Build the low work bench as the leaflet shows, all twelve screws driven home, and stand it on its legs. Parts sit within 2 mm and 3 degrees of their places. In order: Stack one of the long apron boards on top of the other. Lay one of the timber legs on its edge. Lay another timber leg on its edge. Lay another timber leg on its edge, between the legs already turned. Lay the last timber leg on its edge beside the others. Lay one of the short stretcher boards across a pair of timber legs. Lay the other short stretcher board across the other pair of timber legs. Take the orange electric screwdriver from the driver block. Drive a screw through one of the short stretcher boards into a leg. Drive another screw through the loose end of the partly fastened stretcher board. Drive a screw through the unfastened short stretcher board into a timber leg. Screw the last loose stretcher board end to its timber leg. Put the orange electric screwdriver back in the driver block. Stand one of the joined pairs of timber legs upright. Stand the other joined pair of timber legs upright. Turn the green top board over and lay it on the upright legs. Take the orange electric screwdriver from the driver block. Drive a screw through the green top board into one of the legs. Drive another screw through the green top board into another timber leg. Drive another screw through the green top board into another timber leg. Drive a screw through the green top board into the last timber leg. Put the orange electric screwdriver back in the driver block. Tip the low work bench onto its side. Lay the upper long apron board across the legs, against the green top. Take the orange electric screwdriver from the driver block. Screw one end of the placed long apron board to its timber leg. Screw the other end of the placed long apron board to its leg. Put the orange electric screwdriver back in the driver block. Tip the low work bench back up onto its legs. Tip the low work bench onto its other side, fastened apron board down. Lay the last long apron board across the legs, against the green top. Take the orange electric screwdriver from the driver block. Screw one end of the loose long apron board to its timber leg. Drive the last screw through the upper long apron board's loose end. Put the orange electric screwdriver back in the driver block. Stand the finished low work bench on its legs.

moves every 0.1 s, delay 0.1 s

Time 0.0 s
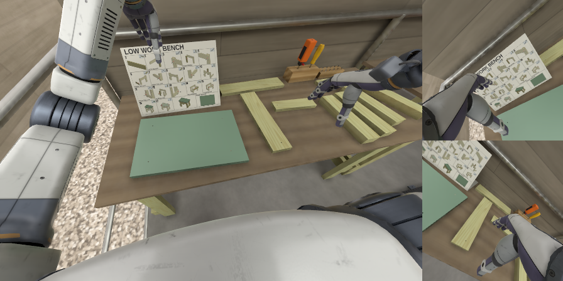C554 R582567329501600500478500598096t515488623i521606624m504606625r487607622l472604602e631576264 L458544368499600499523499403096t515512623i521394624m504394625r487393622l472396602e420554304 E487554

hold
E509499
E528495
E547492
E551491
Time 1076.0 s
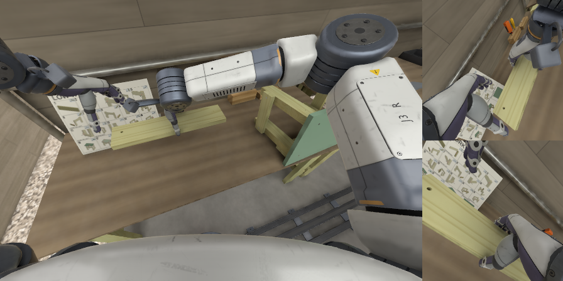C552 R465590341501600500463500593083t516501625i521599626m504598625r488598622l473595607e557524316 L426567328498600500475500403096t515513623i521394624m504394626r488393621l472395602e363562261 E500552

R500478500e500478500 L500479499e500479499
R500473499e500475500 L500474499e500476501
R500468499e501473499 L500469500e501474504
R500471500e501474499 L501472500e501476503
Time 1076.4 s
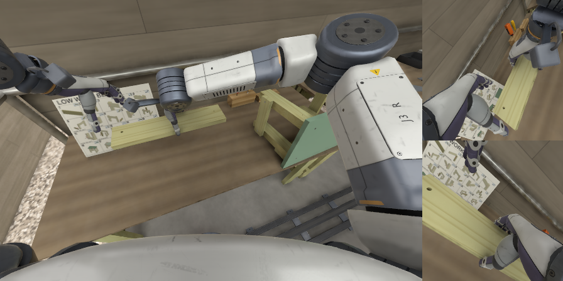C552 R465590341501600500463500593083t516501625i521599626m504598625r487598622l473595607e557524316 L426566328498600500475500403096t515513623i521394624m504394626r488393621l472395602e363563262 E500552

R500474500e501475500 L501475500e501477502
R500477500e500477500 L500478500e500477499
R500476499e500477500 L499476500e500476500
R500476499e501477500 L500478499e500477499
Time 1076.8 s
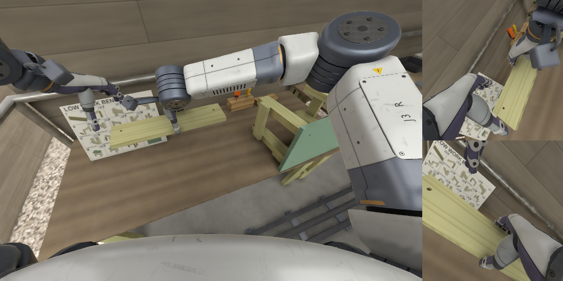C552 R465589341501600500463500593083t516501625i521599626m504598625r487598622l473595607e557524316 L426565328498600500475500403096t515513623i521394624m504394626r488393621l472395602e364562262 E500552

R500474499e501476500 L500476499e500476500
R501475500e500476500 L500477500e500476499
R501476500e500476500 L500477500e500476499
R500480500e500477500 L500481500e499476497
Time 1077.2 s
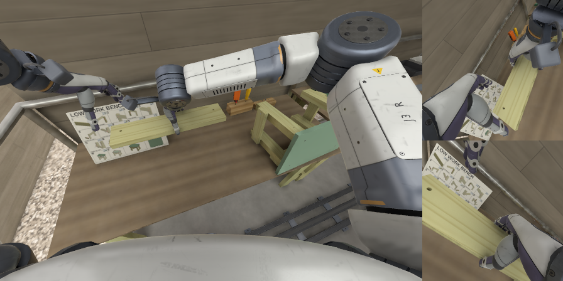C552 R465589341501600500463500593083t516501625i521599626m504598625r487598622l473595607e557524316 L426565328498600500475500403096t515513623i521394624m504394626r488393621l472395602e364562262 E500552

R500486500e499483501 L500486499e499481496
R500493500 Le500490498
R500497500
hold
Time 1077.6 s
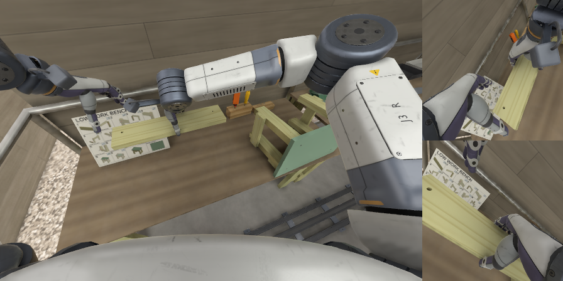C552 R465591341501600500463500593083t516501625i521599626m504598625r487598622l473595607e557525317 L426567328498600500475500403096t515513623i521394624m504394626r488393621l472395602e363563261 E500552

hold
Rt500553489
hold
B501499500
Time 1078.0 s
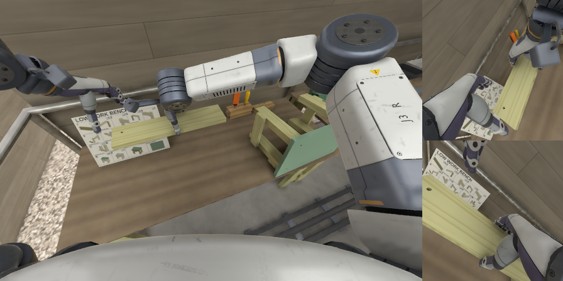C552 R465590341501600500463500593083t515501625i521599626m504598625r487598622l473595607e557524316 L426567327498600500475500403096t515513623i521394624m504394626r488393621l472395602e363562261 E500552

B502495501
B503489502
B506484504
B508479505
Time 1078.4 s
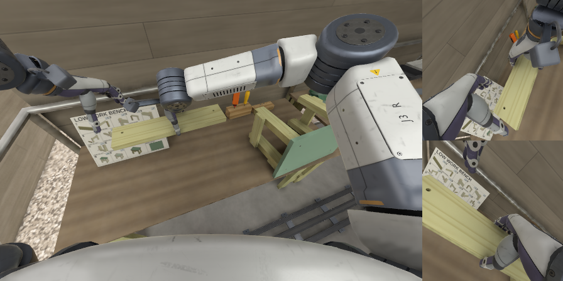C552 R465590341501600500463500593083t515501624i521599626m504598625r487598622l473595607e557524316 L426567328499600500475500403096t515513623i521394624m504394626r488393621l472395602e363562261 E500552

B509473506
B511468507
B513463508
B514459509
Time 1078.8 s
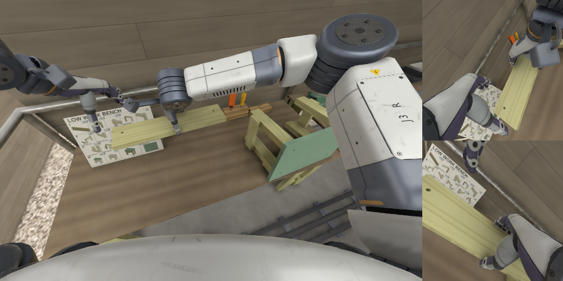C552 R465590341501600500463500593083t515501624i521599626m504598625r487598622l473595607e555524316 L426567327499600500475500403096t515513623i521394624m504394626r488393621l472395602e362562261 E500552

B515454510
B516450511
B517446511
B517442512
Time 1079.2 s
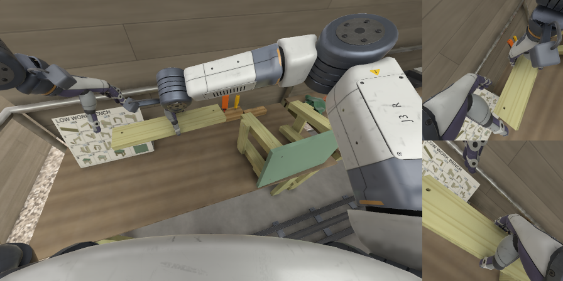C552 R465590341501600500463500593083t515501624i521599626m504598625r487598622l473595607e554524315 L426567327499600500475500403096t515513623i521394624m504394626r488393621l472395602e361562261 E500552

B518439513
B519436514
B518433514
B517431515
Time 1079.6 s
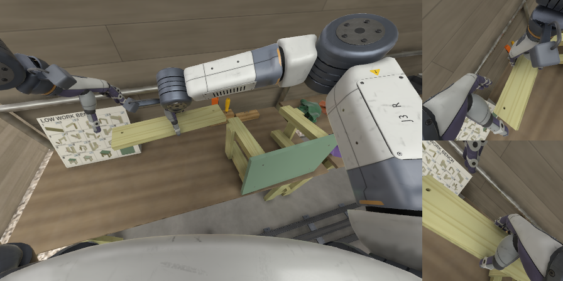C552 R465590341501600500463500593083t515501624i521599626m504598625r487598622l473595607e557524316 L426567327499600500475500403096t515513623i521394624m504394626r488393621l472395602e363562261 E500552

Rt502553490 B518430515
B518428515
L500500501 B516427515
B515427515
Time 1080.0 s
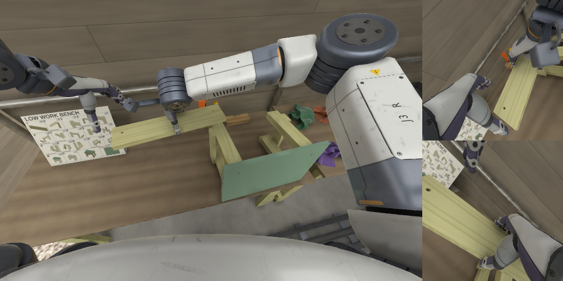C552 R465590341501600500463500593083t515501624i521599626m504598625r487598622l473595607e554524315 L426567327499600500475500403096t515513623i521394624m504394626r488393621l472395602e360562261 E500552

B515427515
B514427516
B513429515
B512430515
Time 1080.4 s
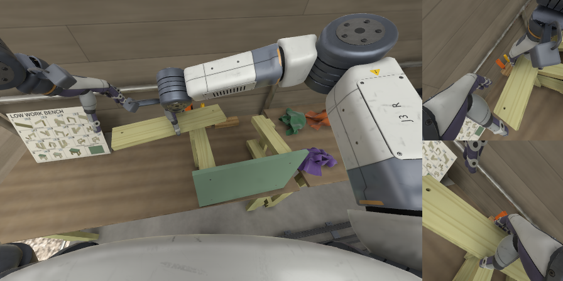C552 R465590341501600500463500593083t515501624i521599626m504598625r487598622l473595607e553524315 L426567328498600500475500403096t515513623i521394624m504394626r488393621l472395602e359562261 E500552

B510432514
B509434514
B508438513
B507440512
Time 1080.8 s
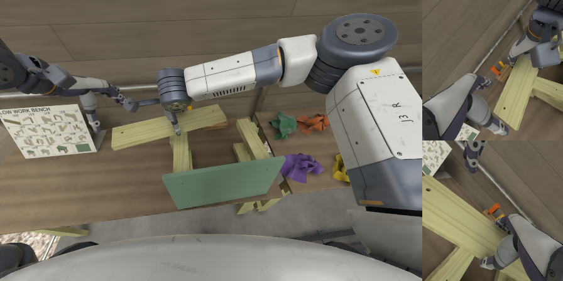C552 R465590341501600500463500593083t515501624i521599626m504598625r487598622l473595607e553524316 L426567328498600500475500403096t515513623i521394624m504394626r488393621l472395602e360562261 E500552

B507444511
Rt503553490 B506448511
B504453510
B503457509
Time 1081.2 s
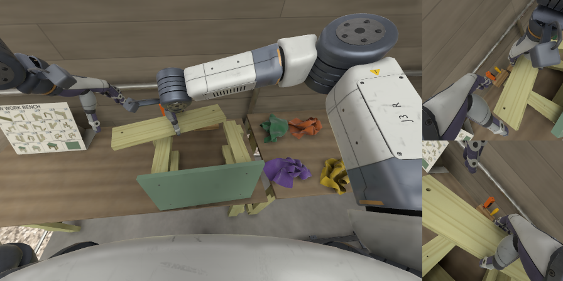C552 R464590341500600500463500593083t515501624i521599626m504598625r487598622l473595607e554524316 L426567327498600500475500403096t515513623i521394624m504394626r488393621l472395602e360562261 E500552

B503463508
B503468507
B502473505
B501478504
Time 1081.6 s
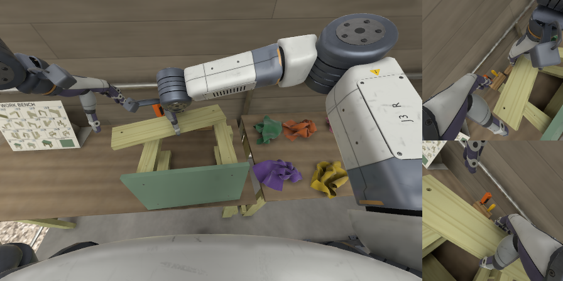C552 R465590341501600500463500593083t515501625i521599626m504598625r487598622l473595607e555524316 L426567328498600500475500403096t515513623i521394624m504394626r488393621l472395602e361562262 E500552

B501484503
B501490502
hold
hold
